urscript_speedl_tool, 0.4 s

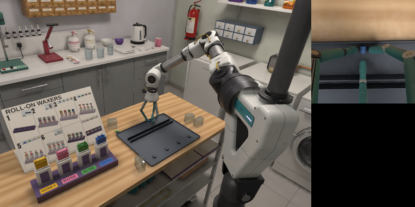R 15 789 1175, 0 100 0, 98 0 18, 26, tips 0 -19 199, 17 10 199, -17 9 200. Base. Camera 811, 3 49 87, 100 -6 0

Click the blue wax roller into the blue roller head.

speedl(in_tool([0.001, -0.001, 0.009, 0.00, 0.00, 0.00]), a=5)
rq_move(218)
set_thumb([0.000, 0.000, 0.000])
set_index([0.000, 0.000, 0.000])
set_middle([0.000, 0.000, 0.000])
set_base([0.000, 0.000, 0.000])
